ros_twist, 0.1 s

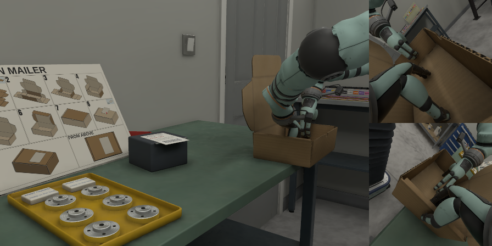R 500 -108 41, 2 -15 -99, -6 99 -15, 9, tips 13 27 104, 16 48 102, 3 50 103. L 488 38 13, 1 -3 -100, -15 99 -3, 81, tips 12 9 102, 18 -88 105, 3 -90 105. Base. Camera 68 985 276, 65 -74 -18, -75 -66 0

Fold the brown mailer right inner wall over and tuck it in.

right_twist: {linear: {x: 0.000, y: -0.001, z: -0.013}, angular: {x: -0.18, y: -0.02, z: 0.00}}
right_gripper: {position: 0.000}
right_thumb: {thumb_x: 0.000, thumb_y: 0.000, thumb_z: 0.000}
right_index: {index_x: 0.000, index_y: 0.000, index_z: 0.000}
right_middle: {middle_x: 0.000, middle_y: 0.000, middle_z: 0.000}
left_twist: {linear: {x: 0.000, y: 0.000, z: 0.000}, angular: {x: 0.00, y: 0.00, z: 0.00}}
left_gripper: {position: 0.070}
left_thumb: {thumb_x: 0.000, thumb_y: 0.000, thumb_z: 0.000}
left_index: {index_x: 0.000, index_y: 0.000, index_z: 0.000}
left_middle: {middle_x: 0.000, middle_y: 0.000, middle_z: 0.000}
cmd_vel: {linear: {x: 0.000, y: 0.000}, angular: {z: 0.00}}
